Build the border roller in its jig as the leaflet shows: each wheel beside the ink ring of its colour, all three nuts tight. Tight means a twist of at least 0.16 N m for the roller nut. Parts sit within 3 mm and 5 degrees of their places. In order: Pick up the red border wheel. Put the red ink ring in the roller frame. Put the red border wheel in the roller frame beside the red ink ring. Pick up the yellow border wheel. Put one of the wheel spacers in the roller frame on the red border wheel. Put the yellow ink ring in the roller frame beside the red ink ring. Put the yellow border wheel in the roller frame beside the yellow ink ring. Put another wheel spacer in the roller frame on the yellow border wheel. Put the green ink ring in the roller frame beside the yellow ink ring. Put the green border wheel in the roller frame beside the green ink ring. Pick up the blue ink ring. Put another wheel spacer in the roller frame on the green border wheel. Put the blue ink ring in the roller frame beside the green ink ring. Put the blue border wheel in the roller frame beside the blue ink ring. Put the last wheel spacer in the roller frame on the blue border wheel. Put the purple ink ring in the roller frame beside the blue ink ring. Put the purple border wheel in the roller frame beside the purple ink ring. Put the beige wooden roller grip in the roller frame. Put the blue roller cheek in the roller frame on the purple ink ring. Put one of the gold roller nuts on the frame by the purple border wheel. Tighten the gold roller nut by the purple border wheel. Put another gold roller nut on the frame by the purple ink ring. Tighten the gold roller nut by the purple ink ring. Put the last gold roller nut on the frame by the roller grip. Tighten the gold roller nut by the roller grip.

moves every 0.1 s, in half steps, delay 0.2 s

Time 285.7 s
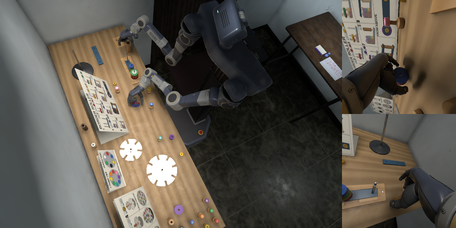C568 R462818498498598483401499511047t515504624i515589625m506543574r491540566l479539559e547804469 L484841395510571430599500514047t515496624i515411625m506457574r490460566l479461560e545773373

hold
L503498500t500494500i500505500
L504498502t500487500i500513500
Lt500487500i500513500
L503498500t500499500i500502500
L501498499t500497500i500504500m500500499r500500499l500500499
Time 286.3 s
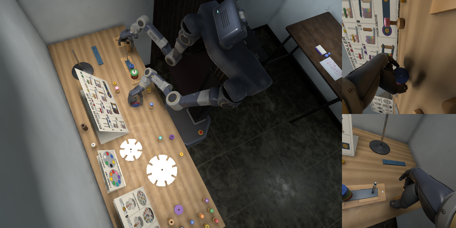C568 R462818498498598483401499511047t515504624i515589625m506543574r491540566l479539559e547804469 L484841395510571430599500514033t515487624i515421625m506457574r490460566l479461560e545773373

Lt501493499i501507499m500500497r500500497l500500497
Lt501491499i501508499
Lt501491499i501509499m500500497r500500497l501500497
Lm500500497r500500497l501499497
Lm500500497r500500497
Lm500500497r500500497l500500498
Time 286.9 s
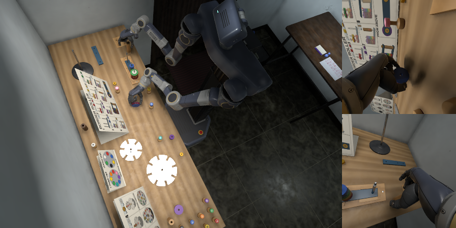C568 R462818498498598483401499511047t515504624i515589625m506543574r491540566l479539559e547804469 L484841395510571430599500514031t515486624i516422625m506457570r490460562l479461556e545773373

Lm500500497r500500497l500500498
hold
Lt500491499m500500497r500499498l500499498
L503494500501500501500
L501476501504500502500
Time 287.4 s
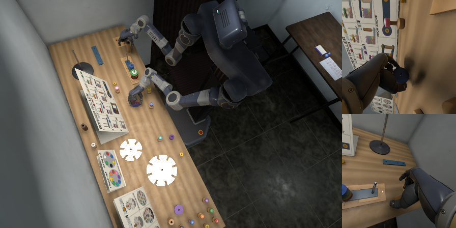C568 R462818498498598483401499511047t515504624i515589625m506543574r491540566l479539559e547804469 L484841395510571430599500514031t515486624i516422625m506456567r491460559l479460553e545773373

L500454503510498502500m500499498r499499499l500499499
L498438510522496504500
L495430518531496504500
L495432527532496506500m500499499r500499499
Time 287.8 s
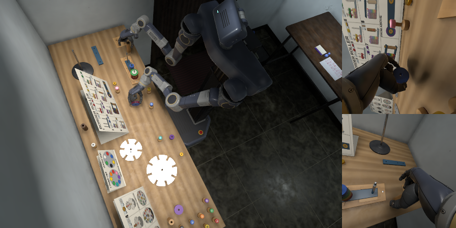C568 R462818498498598483401499511047t515504624i515589625m506543574r491540566l479539559e547804469 L484834396510575435599500515032t515486624i516422625m506456564r490459557l479459551e544771367

L496438537534496507500
L495450548535496506500e492484491
L491460555535496506500
L489468565534496507500
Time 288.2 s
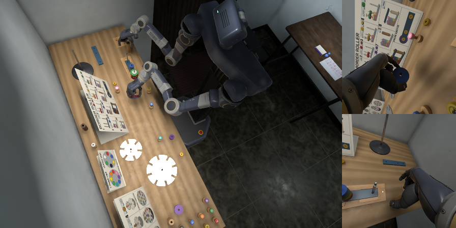C568 R462818498498598483401500511047t515504624i515589625m506543574r491540566l479539559e547804469 L482821404507590457598501518032t515486624i516422625m506455562r490458556l478459551e542768361

L492476570534496507500
L494480568534496507500
L496482564535496508500
L498482554535496508500
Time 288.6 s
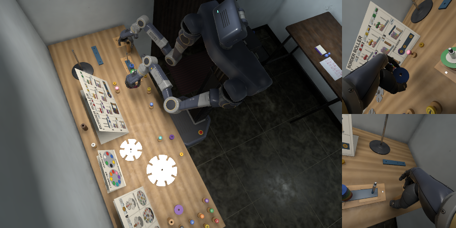C568 R462818498498598483401500511047t515504624i515589625m506543574r491540566l479539559e547804469 L479815420504598482598500521032t515486624i516422625m506455562r490458556l478459551e541768365

L501480548535496508500
L503482541535496508500e506510492
L504482537534496510500
L503482533534496510500
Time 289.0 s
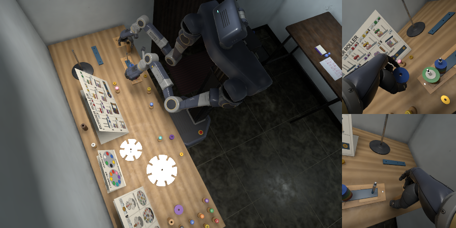C568 R462818498498598483401499511047t515504624i515589625m506543574r491540566l479539559e547804469 L478811434498600509597500524032t515486624i516422625m506455562r490458556l478459551e543770365

L503484530534496510500
L506484527534496510500
L507486526534496510500
L506492524534496510500
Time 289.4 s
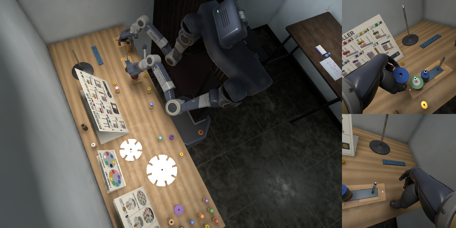C568 R462818498498598483401499511047t515504624i515589625m506543574r491540566l479539559e547804469 L478807441491595531596500527032t515486624i516422625m506455562r490458556l478459551e545774363

L505496523535496511500
L506504519535496511500
L505512514531496510500e532532487
L505524509521498508500e524524491
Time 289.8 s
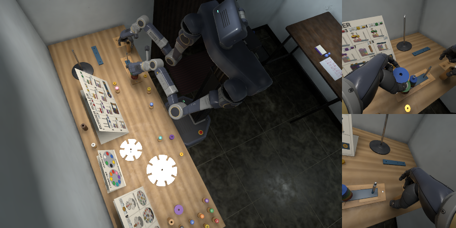C568 R462818498498598483401500511047t515504624i515589625m506543574r491540566l479539559e547804469 L478805449482580557595500531032t515486624i516422625m506455562r490458556l478459551e553783360

L504530504513500505500
L503520500
hold
hold
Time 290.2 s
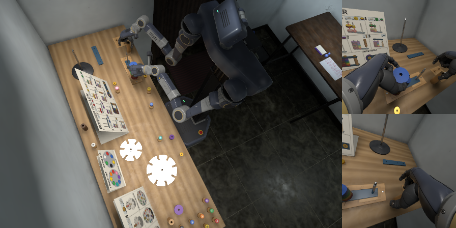C568 R462818498498598483401499511047t515504624i515589625m506543574r491540566l479539559e547804469 L479810451477571567595500532032t515486624i516422625m506455562r490458556l478459551e558787359

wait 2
L504500499
L506502497
L506502497
L506502497
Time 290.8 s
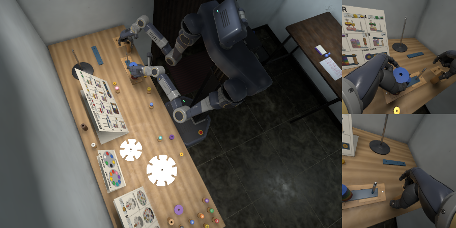C568 R462818498498598483401499511047t515504624i515589625m506543574r491540566l479539559e547804469 L479811451477571567595500532032t515486624i516422625m506455562r490458556l478459551e558787359

L504504499
L504508499
L504510499
L504510499
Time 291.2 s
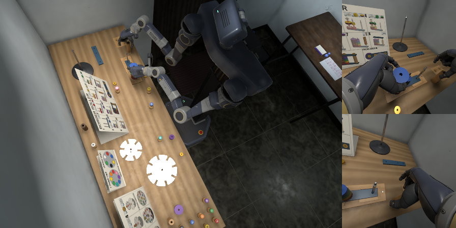C568 R462818498498598483401499511047t515504624i515589625m506543574r491540566l479539559e547804469 L479812450477571567595500532032t515486624i516422625m506455562r490458556l478459551e559788359

L504508499
L503508500
L501508499
L501508499
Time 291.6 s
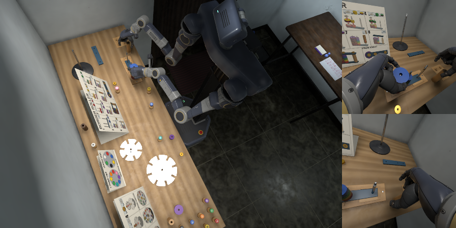C568 R462818498498598483401499511047t515504624i515589625m506543574r491540566l479539559e547804469 L480815450477571567595500532032t515486624i516422625m506455562r490458556l478459551e560789359

L503508497
L503508497500500500500
L500508497
L501508499
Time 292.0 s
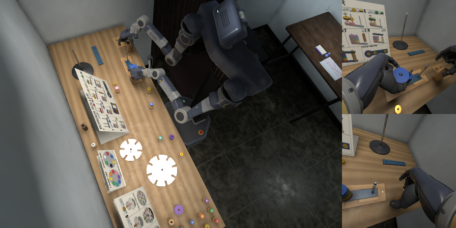C568 R462818498498598483401499511047t515504624i515589625m506543574r491540566l479539559e547804469 L480817450477571567595500532032t515486624i516422625m506455562r490458556l478459551e560789359

L503506500
hold
hold
hold
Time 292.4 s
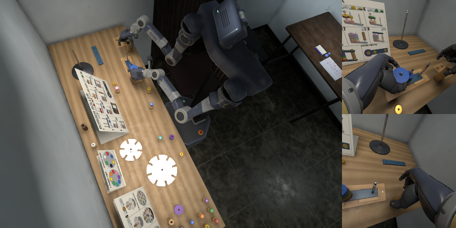C568 R462818498498598483401499511047t515504624i515589625m506543574r491540566l479539559e547804469 L479818450477571567595500532032t515486624i516422625m506455562r490458556l478459551e561790359

L503514497
L504530499
L504534499
L503526497
L503514497e497498500
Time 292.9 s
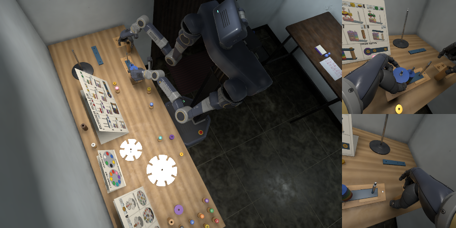C568 R462818498498598483401499511047t515504624i515589625m506543574r491540566l479539559e547804469 L480823450478571567595500532032t515486624i516422625m506455562r490458556l478459551e562791360

hold
hold
hold
R499482517500498500500 Lt501496500i500505500
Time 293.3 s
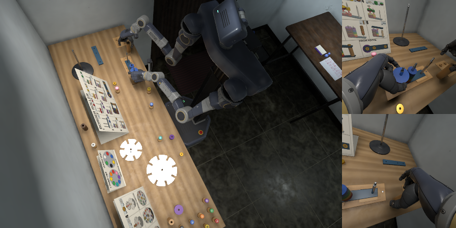C568 R462818498498598483401499511047t515504624i515589625m506543574r491540566l479539559e547804469 L480826450478571567595500532032t515486624i516422625m506455562r490458556l478459551e562791360

R494470538500494500500 Lt499500500i500501500
R490478563500490500500 Lt500502500i500499500
R490494580500488500500 L503494500t499503500i500497500
R487514589500488500500 L504476499t500504500i500496500
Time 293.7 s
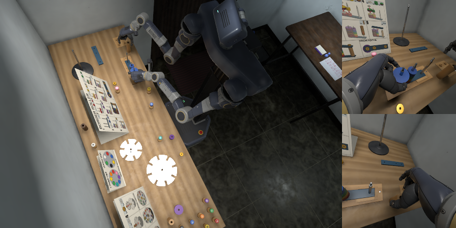C568 R461815504498598483400499508047t515504624i515589625m506543574r491540566l479539559e541801475 L480826450478571567595500532034t515487624i516421625m506455562r490458556l478459551e562791360

R484528589501490501500 L504456499t500505500i500494500m500501503r500501502l500501501
R477536581501492501500 L501440499m500501506r500503503l501503503
R473542577501492501500 L503432494r500501506l500502505
R475552567501494501500 L512444478m500500506r500500504l500501503e494492479
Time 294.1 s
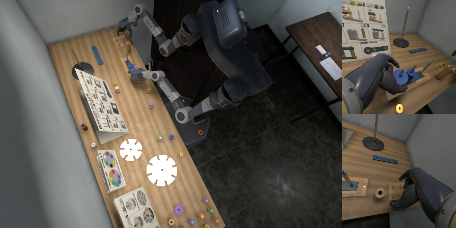C568 R457819523500598482400500499047t515504624i515589625m506543574r491540566l479539559e533795487 L480819450477571567595500532040t515491624i516415625m506455564r490459557l478459552e561790359

R481560553501496501500 L521462458m500500506r500501503l500500502
R492554529 L530468435m500501505r500500502l501500502
R501542510 L536468418r500500502
R503522500503500500500 L538468408r500500502e553520446
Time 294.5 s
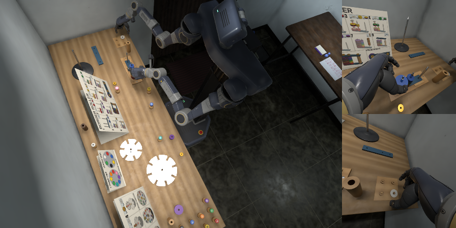C568 R451831537501598482400500494047t515504624i515589625m506543574r491540566l479539559e528788495 L482808443477571567595500532043t515493624i516414625m506456572r490460562l478461556e564791351

L538472408m500500501r500500502l500500502e557518450
L536476409r500500502e561518460
L535478411l500500502e564516466
L533478409e565514470
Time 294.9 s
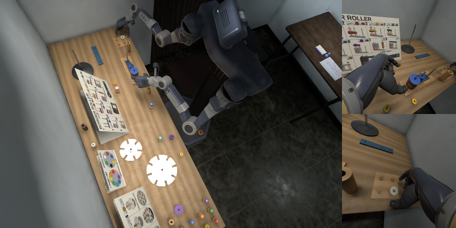C568 R451836538501598483400500494047t515504624i515589625m506543574r491540566l479539559e528788495 L489802426477571567595500532042t515493624i516414625m506457574r490460564l479461558e574795343

L533476407e565510476
L531476404e559506478
L531476404e555502480
L534478404e553500481
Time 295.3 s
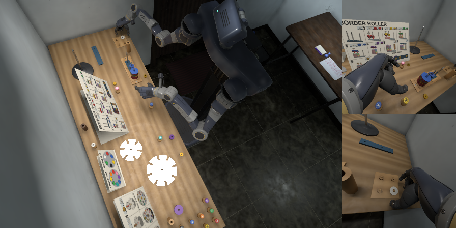C568 R451836538501598483400500494047t515504624i515589625m506543574r491540566l479539559e528788494 L497796403477571567595500532042t515493624i516414625m506457574r490460566l479461559e593799336

L536478407e552498482
R503498500 L536478407e546494482
L535478405e542490478
L535476405e536486475
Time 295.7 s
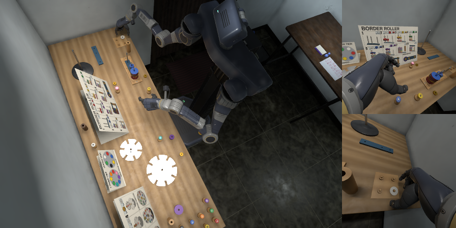C568 R451836538501598483400500494047t515504624i515589625m506543574r491540566l479539559e528788495 L504791382477571567595500532042t515493624i516414625m506457574r490460566l479461559e605799332

L535472408e532484470
L538472408e531480469
L536474407
L533474407
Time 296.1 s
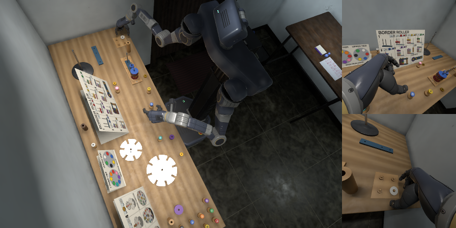C568 R451836538501599483400500494047t515504624i515589625m506543574r491540566l479539559e528788495 L511786364477571567595500532042t515493624i516414625m506457574r490460566l479461559e611797328

L530474412
L524480432
L517488454
L511494476
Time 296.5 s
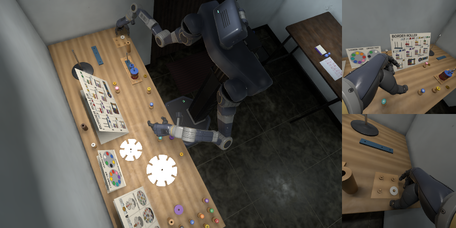C568 R451836538501599483400500494047t515504624i515589625m506543574r491540566l479539559e528788495 L519780342477571567595500532042t515493624i516414625m506457574r490460566l479461559e618791321

hold
hold
hold
hold
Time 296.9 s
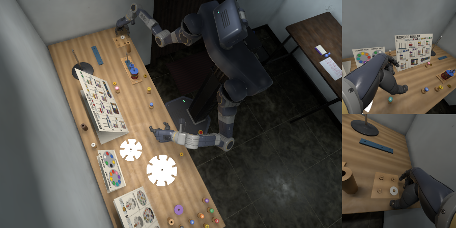C568 R451836538501599483400500494047t515504624i515589625m506543574r491540566l479539559e528788495 L520779337477571567595500532042t515493624i516414625m506457574r490460566l479461559e619791320

R500510500499500501500t500504500i500496500
R500520500500500503500t500511500i500488500
R499524499500500503500t500511500
R499526499t500510500i500494500
R500524500t500503500i501497500m500500499
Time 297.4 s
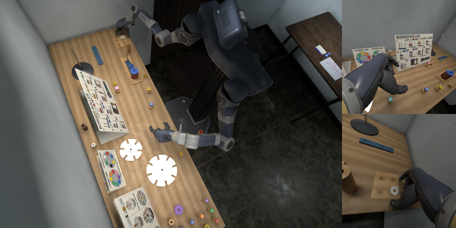C568 R451838538500598483400499494041t515508625i515585626m506543574r491540566l479539559e528788495 L520779337478571567595500532042t515493624i516414625m506457574r490460566l479461559e619791320

R500520500t500499500i500497500m500501500
Ri500499500
Rt500504499i500495499m500500499
Rt501510499i501491499m500500497r500500497l500500497
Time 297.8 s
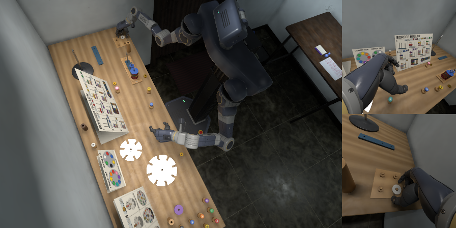C568 R450844538499598482400498494030t515515625i515576625m506544574r491540566l479539559e527787495 L520779337478571567595500532042t515493624i516414625m506457574r490460566l479461559e619791320

Rt500509499l501500497
Rt500499501i500503501m500500502r500500501l500500501
R501500499i499506501m500500502l500500502
Rt499497500m500500502 L501500499
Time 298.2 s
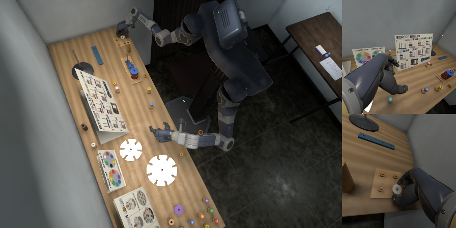C568 R450844538499598482400498494022t516520624i516569625m506544571r491540564l479539557e527787495 L520779337478571567595500532042t515493624i516414625m506457574r490460566l479461559e619791320

Ri499503500m500500501
Rt500506500i500496500
Rt500512500i500495500
R504500499
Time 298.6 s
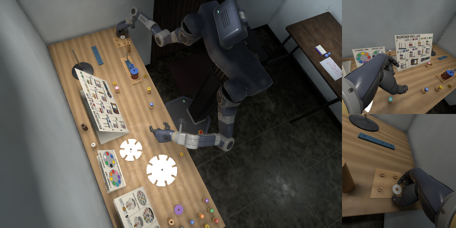C568 R450844538499598482400498494025t515519624i515573625m506544574r491540566l478539559e527787495 L520779337477571567595500532042t515493624i516414625m506457574r490460566l479461559e619791320

Rt500500499i500494500
Ri500495500
Rt501504499i500499500
Rt501510499i500496499m500500499r500500499
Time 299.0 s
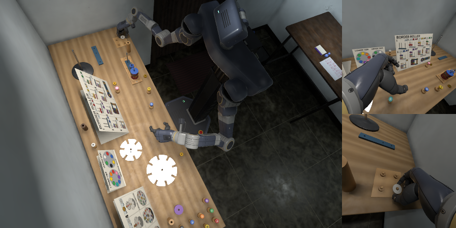C568 R451844538499598482400498494020t514521624i515568626m506544574r491540566l478539559e527788495 L520779337477571567595500532042t515493624i516414625m506457574r490460566l479461559e619791320

Rt501512499i500495499m500500497r500500497l501500497
hold
Ri501496499m500500497r500500497
R499502499t501510498i501495498m500500497r500500497l500500498
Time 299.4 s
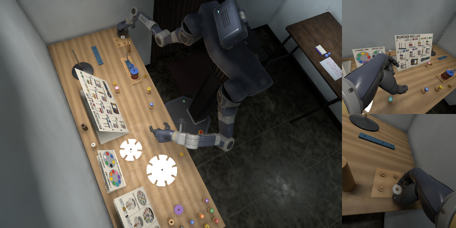C568 R451844538500598482400498494016t515524625i515566625m506544572r491540564l479539557e527787495 L520779337477571567595500532042t515493624i516414625m506457574r490460566l479461559e619791320

Rm500500497l500500498
R501500499500500503500i500495499m500500497r499500497l500500498
Rm500500497r499501498l500501498
hold
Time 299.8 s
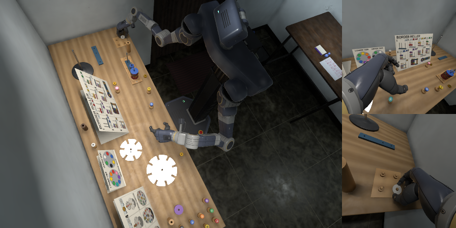C568 R451844538500598483400499494015t515525624i516566625m506544569r491540561l479539555e527787495 L520779337477571567595500532042t515493624i516414625m506457574r490460566l479461559e619791320

Rt501507499i501493498m500501498r500501499
R500498500
hold
Rt500507499i500494499r500501499
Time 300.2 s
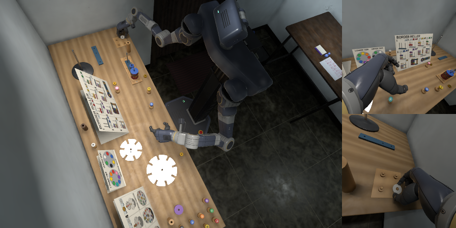C568 R450844537499598482400498494015t515526624i515566625m506545565r490541559l478540553e528788494 L520779337477571567595500532042t515493624i516414625m506457574r490460566l479461559e619791320

R501498499
hold
hold
R503498500
